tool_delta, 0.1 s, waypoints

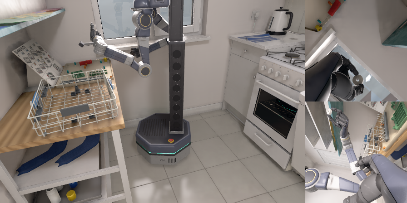R -121 340 1409, 34 -45 -83, -88 16 -45, 84, tips 15 -1 125, 21 97 126, 4 100 126, -13 96 121, -27 94 107. L -409 163 1313, -13 -79 60, 39 -60 -70, 12, tips 16 -28 124, 15 -66 125, 7 -44 66, -10 -42 58, -21 -41 53. Base. Camera 1328, -3 50 87, 100 6 0

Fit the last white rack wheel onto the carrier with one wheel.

R548510500500501499496t500501500i500497499m500495499r500496500l500499500 L500500500500499500488t500496499i501504499m500500500r500500500l500500499 B500500500
